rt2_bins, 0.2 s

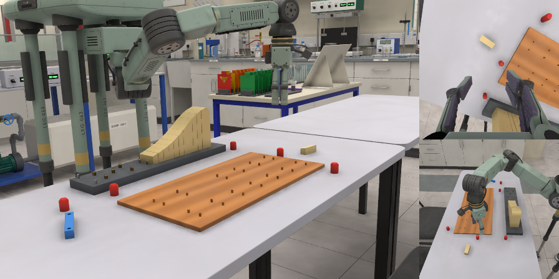R 676 182 919, -2 0 -100, 41 -91 0, 69. Base. Camera 1323 -925 1081, -63 75 -22, 77 64 -4

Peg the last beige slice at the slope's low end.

0 156 145 102 128 128 79 109 128 128 128
